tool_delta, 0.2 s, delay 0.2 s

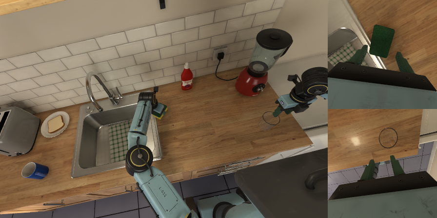R 441 643 336, 0 100 1, 98 0 18, 44. L -139 788 480, 8 96 27, 86 7 -51, 80. Camera 1773, -11 85 52, 99 13 0

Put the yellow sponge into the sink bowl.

R500500500 L506503502500499503500
